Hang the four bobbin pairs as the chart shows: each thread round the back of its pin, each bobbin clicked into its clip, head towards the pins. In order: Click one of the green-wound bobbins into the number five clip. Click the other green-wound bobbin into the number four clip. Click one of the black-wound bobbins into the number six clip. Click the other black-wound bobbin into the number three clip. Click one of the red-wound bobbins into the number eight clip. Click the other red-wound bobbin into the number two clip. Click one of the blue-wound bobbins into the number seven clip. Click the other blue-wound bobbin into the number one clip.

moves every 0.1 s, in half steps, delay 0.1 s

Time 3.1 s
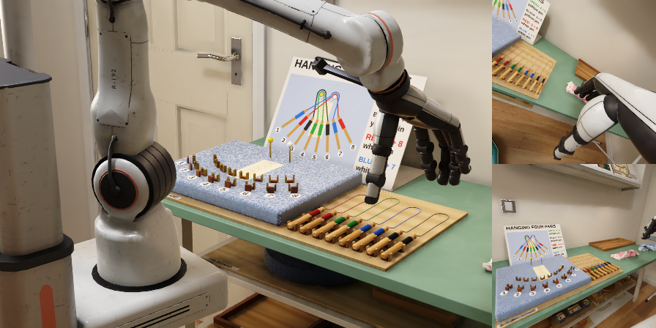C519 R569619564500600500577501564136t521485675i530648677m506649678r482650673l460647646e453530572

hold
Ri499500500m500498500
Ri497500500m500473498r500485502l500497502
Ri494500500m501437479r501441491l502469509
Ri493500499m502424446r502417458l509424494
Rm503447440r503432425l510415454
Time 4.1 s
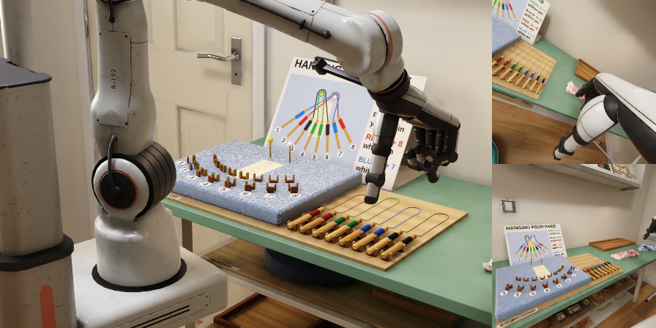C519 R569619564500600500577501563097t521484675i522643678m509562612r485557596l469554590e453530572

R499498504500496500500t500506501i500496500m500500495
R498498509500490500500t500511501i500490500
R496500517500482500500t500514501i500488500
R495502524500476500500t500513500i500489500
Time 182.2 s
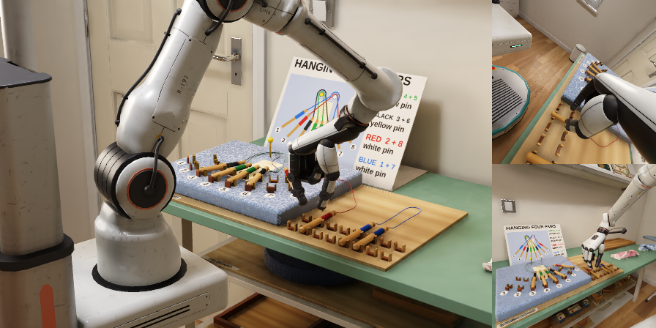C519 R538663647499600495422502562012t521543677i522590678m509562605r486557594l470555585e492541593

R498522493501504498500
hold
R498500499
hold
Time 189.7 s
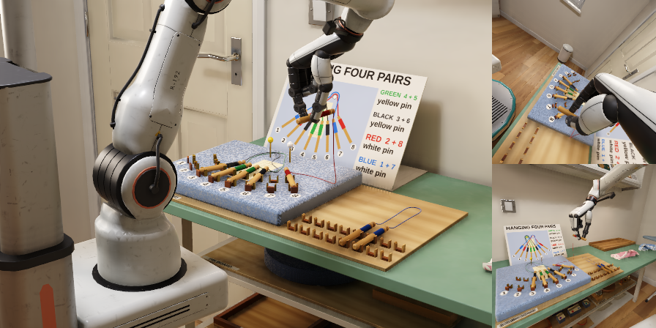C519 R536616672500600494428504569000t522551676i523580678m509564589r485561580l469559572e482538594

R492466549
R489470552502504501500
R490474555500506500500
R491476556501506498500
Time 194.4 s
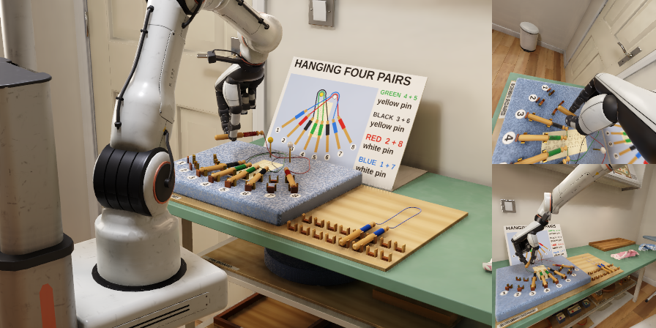C519 R487647722499600490465509593000t522552676i523581678m509564589r485561580l469559572e469540611

R451526492500506500500
R460524491501504498500
R470522492500504500500
R480516493
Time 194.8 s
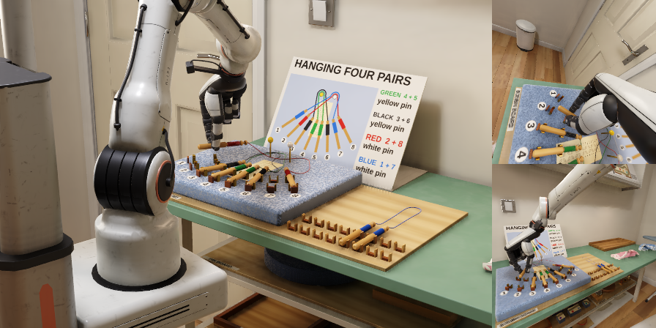C519 R479652721499600490468509594000t522552676i523581678m509564589r485561580l469559572e466539610

R487512494502502501500
hold
R498500496
R500498497
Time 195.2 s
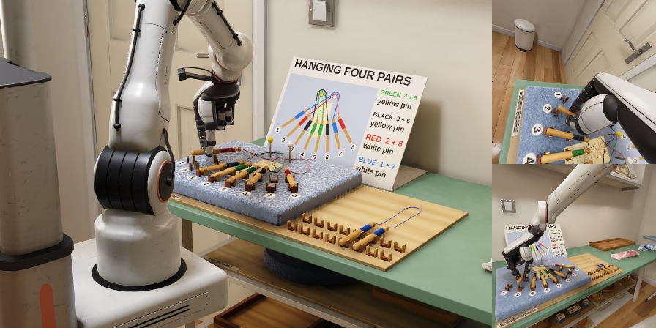C519 R477654720499600491470509595000t522552676i523581678m509564589r485561580l469559572e465539609

hold
hold
R500502497501498498500
R500506497501498496500
R498508496
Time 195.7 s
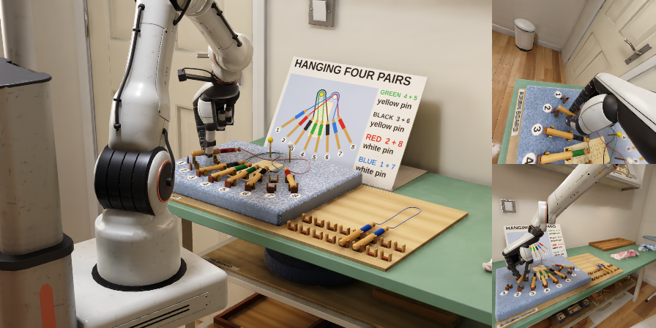C519 R477656720500600491469509595000t522552676i523581678m509564589r485561580l469559572e465539609

R500506497501500496500
R501506496
R500506497
R500506497
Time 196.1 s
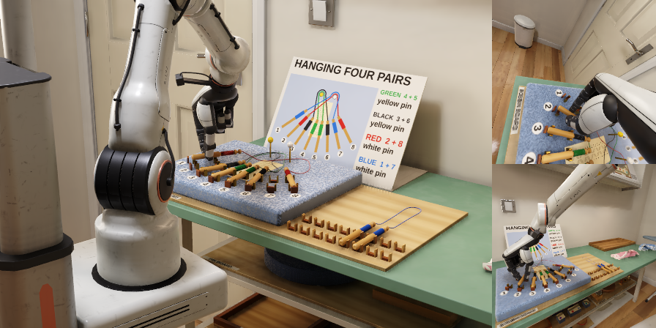C519 R477657720502600491469509595000t522552676i523581678m509564589r485561580l469559572e465539610

R498506499
R500506497
R500508497
R500508497
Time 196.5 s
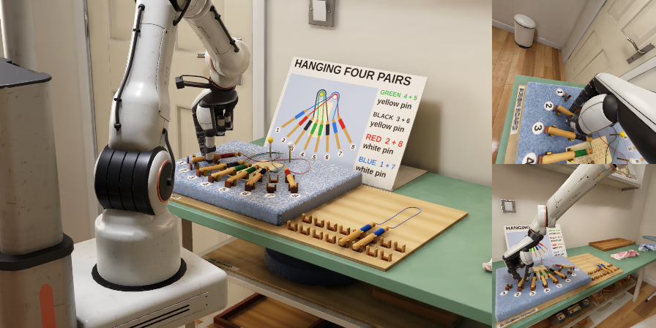C519 R477659720502600491469509595000t522552676i523581678m509564589r485561580l469559572e465540611

R500506497
R500506497
R500506497
R500506497
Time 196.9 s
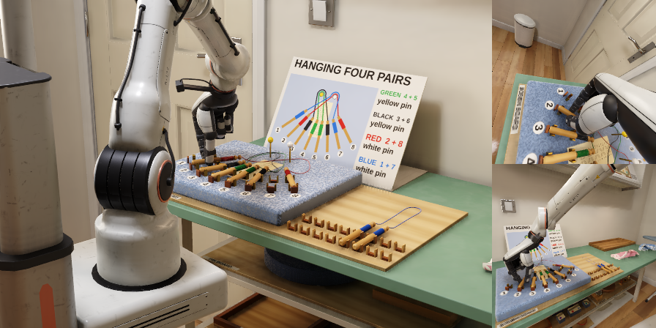C519 R477661720502600491469509595000t522552676i523581678m509564589r485561580l469559572e465540611

R500502497
R500502497
R500502497
R500504497
R500506497
hold
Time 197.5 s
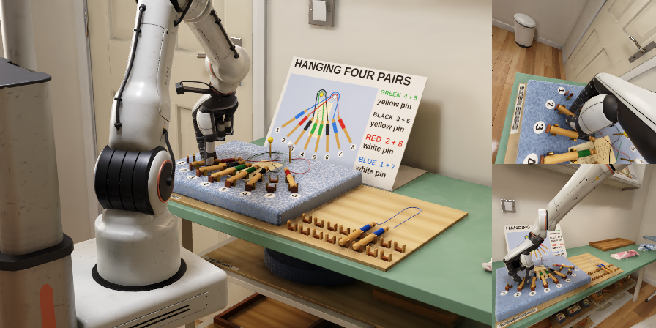C519 R477662720502600491469509595000t522552676i523580678m509564589r485561580l469559572e465540612

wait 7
R501504498
hold
hold
hold
R501498498
hold
hold
hold
R500498497
hold
hold
hold
Rt501511497i502490497
Rt500503499i500497499
Rt500499500i500501500
Rt500499500i500501500
Rt500498500i500502500
Rt500498500i499502500
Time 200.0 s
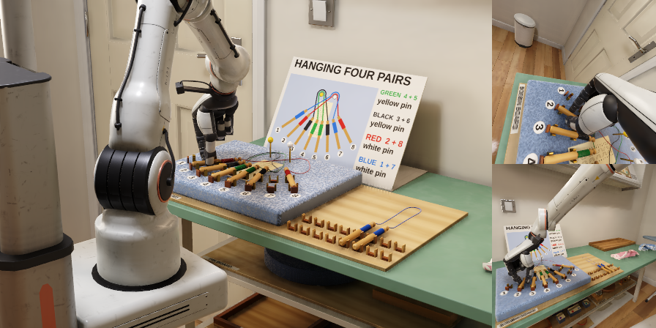C519 R477662720502600491469509595004t522548677i523583679m509564589r485561580l469559572e465540611

Rt500494500i499507500m500500503r500499502l500499502
Rm500499507l501497504
Rt500497500m500496508r500497508l501497507
Rm500499508r500498505l501499504
Rm500501506r500499503l501500503
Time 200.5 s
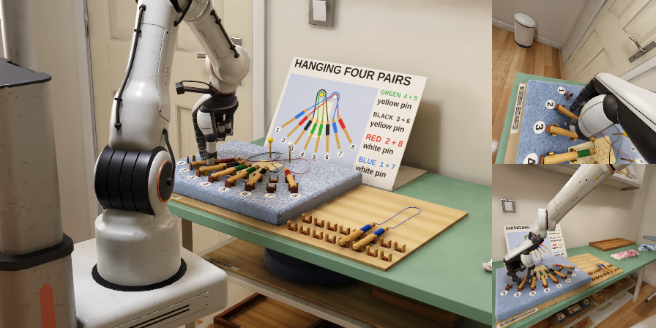C519 R477662720502600491469509595010t522544677i522589679m509561597r486558586l469556578e465540611

Ri499500499m500501506r500500503l501500502
Rm499500503
Rm499500503r500500503l500500502
Rm500500502r500500503l500500502
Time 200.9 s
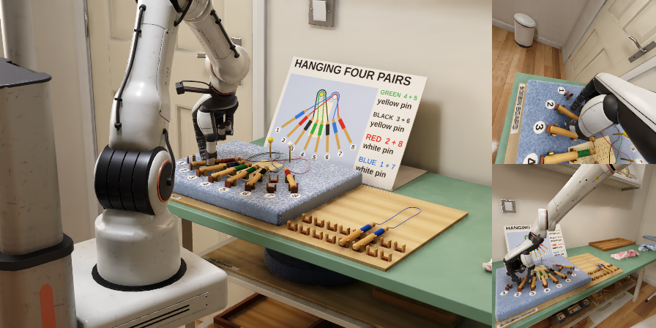C519 R477662720502600491469509595010t522544677i522589678m509562603r486558589l470556581e465540612

R501494498m500500502r500500503l500500503
R501482498r500500503
R502466494502498501500r500499502l501500502
R512450484502494507500
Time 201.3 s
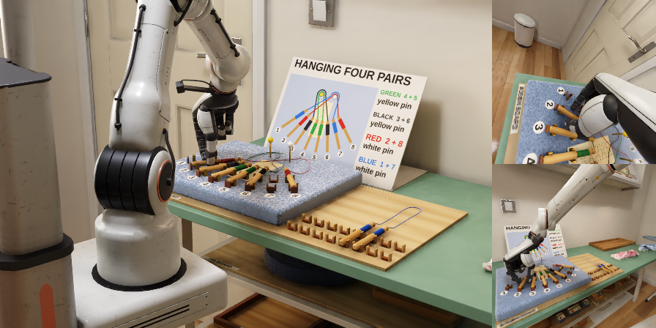C519 R477659720502600491469509595010t522544677i522589678m509562605r486558593l469556584e465539610

R526444470501488511500
R542458452499486510500
R554480438499486507500
R560490431500486506500
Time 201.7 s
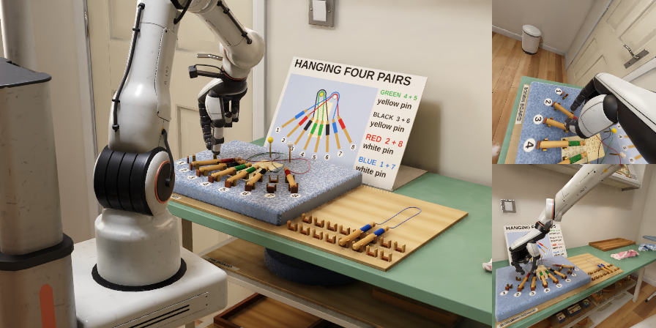C519 R483650713497600493460506592010t522544677i522589678m509562605r486557594l470556584e468537604

R560492431499488504500
R558494431497488503500
R560496431499488502500
R560498431499488502500
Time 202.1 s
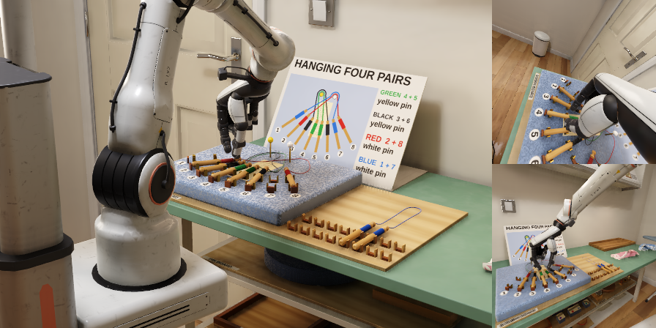C519 R496649699495600494452503588010t522544677i522589678m509562605r486557594l470556584e471536598

R559498432499490502500
R561498433497490503500
R561500433496490502500
R561502433497490500500
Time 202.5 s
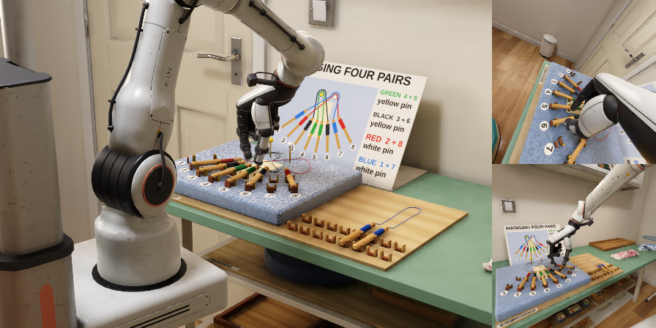C519 R511648683494600494445502583010t522544677i522589678m509562605r486557594l470556584e475536595

R559502432499490502500
R561502433497490503500
R559504435496490502500
R559504435496490502500
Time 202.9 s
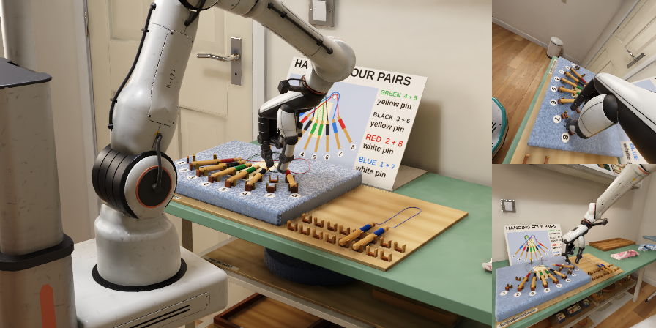C519 R522648671494600494439501580010t522544677i522589678m509562605r486557594l470556584e480537593

R558504434497490503500
R556504432497492503500
R556506432496492502500
R558508431496492502500
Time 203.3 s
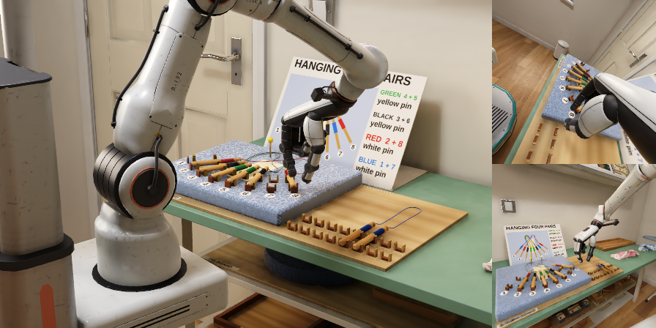C519 R534649657492600494434500575010t522544677i522589678m509562605r486557594l470556584e487539592

R558510434497492503500
R559512435497492503500
R561516433497492503500
R559520435497492500500
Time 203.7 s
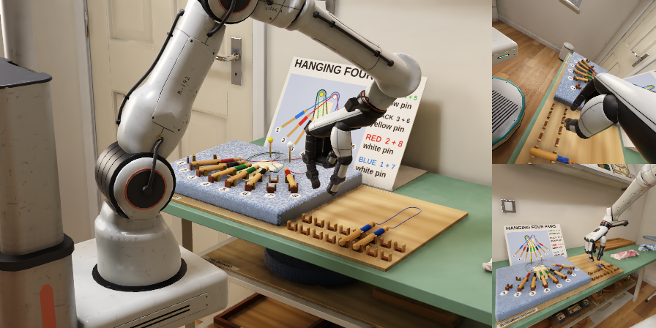C519 R547652643491599493430499571010t522544677i522589678m509562605r486557594l470556584e496543590

R558522436497490500500
R554526441497490500500
R550532448499490502500
R538542459499492502500
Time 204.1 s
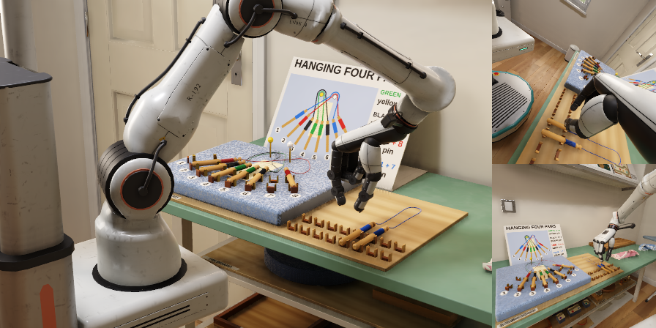C519 R561658629490599492425497566010t522544677i522589678m509562605r486557594l470556584e507550589

R523546470497494500500
R511538481
R508524488498498499500
R504510495
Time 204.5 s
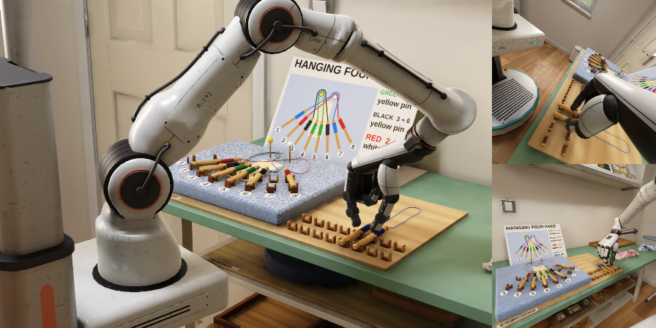C519 R565665625489599491423497564010t522544677i522589678m509562605r486557594l470556584e512554589

R500502497
hold
R498498499
Rt499504500i500498500
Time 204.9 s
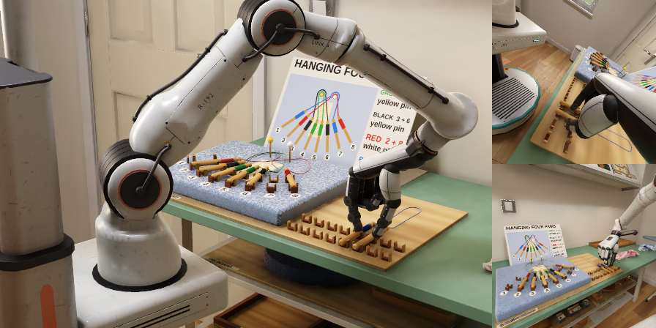C519 R565666624490599491423498564010t522544677i522589678m509562605r486557594l470556584e512555589

R497502500i500497500
R496504499500500497500t500503500i501496500
R496506499t500502500i500499500
R496506499t501507498i501495498m500500498r500501498l500500498
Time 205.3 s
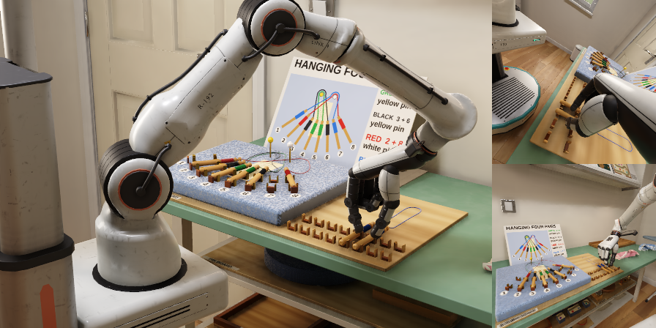C519 R565667624491599491423499564005t521548677i522586678m509562605r486557594l470556584e512554589

R498508499t500502500i500499500m499500500r500501500l500499500
R498508499t500505498i500495499m500500498r500500498l500500499
R498508499t501509497i501491497m500500495r500500496l500500496
R498508499t500496501i500501501m500500501r500500501l500500501
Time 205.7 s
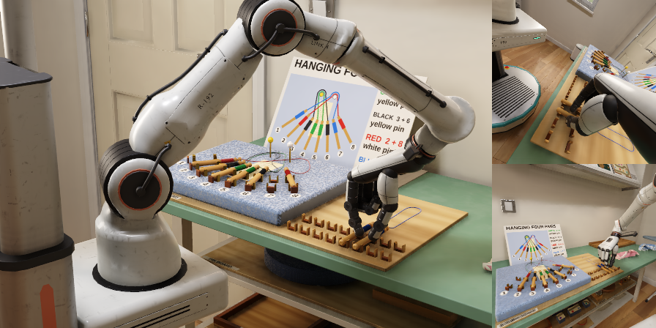C519 R565669624491599491423499564000t522553675i523582677m509562604r486557592l470556583e513555589

R498506499m500500503
R498504499i498508503l500500503
R498504499r500500501
R499502502i500501500
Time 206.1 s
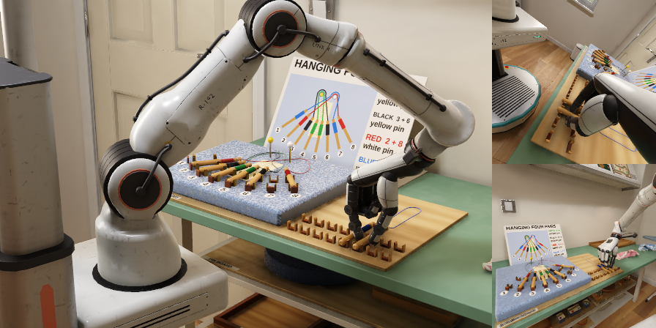C519 R565671624491599491423499564004t522548677i522585678m509562605r486557594l470555585e513555589

R499502502i500499500
R497502500
hold
R498500499
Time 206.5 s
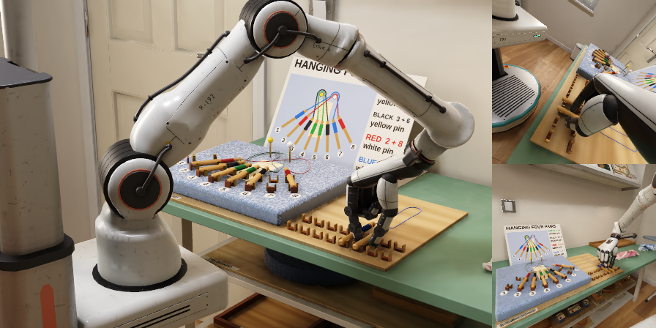C519 R564671625491599491423499564004t522548677i522585678m509562605r486557594l470555585e513555589

R498500499
R498502499
hold
hold
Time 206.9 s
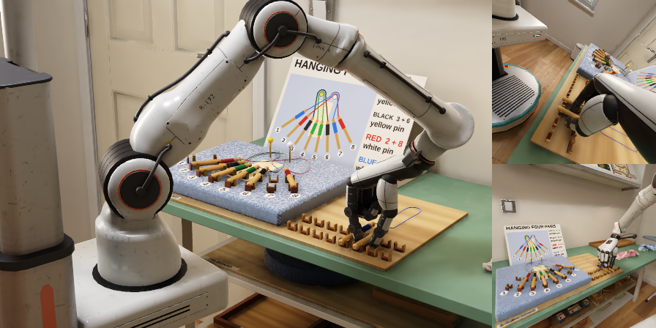C519 R565672625491599491423499564004t522548677i522584678m509562605r486557594l470555585e513556589

Rt500501500i500499500
R498496499t500506500
hold
R498496499t500506500
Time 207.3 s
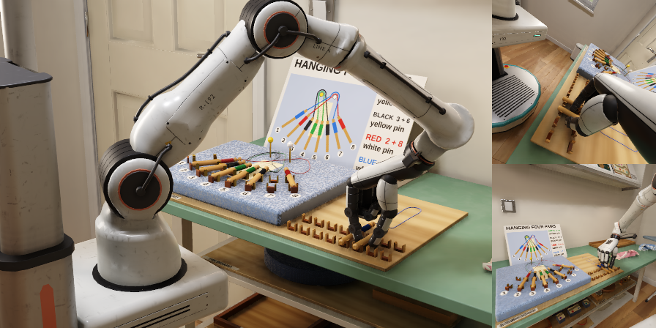C519 R565672625491599491423499564000t522552677i522584679m509562605r486557594l470555585e513556589

Rt500503499i501495499
Rt501507497i502489497m500500497r500500497l501500498
Rt501513495i503484495m500499495r500500496l501501496
Rt501515495i502484494r500500496
